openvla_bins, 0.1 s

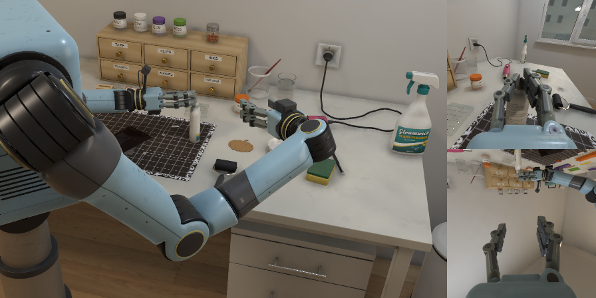R 79 -99 1230, -44 -36 82, -90 21 -39, 60. L -92 -158 1612, 100 -6 -1, 2 48 -88, 8. Camera 906, 4 -84 -55

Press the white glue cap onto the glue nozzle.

128 128 128 128 128 128 148 128 124 125 128 130 126 13
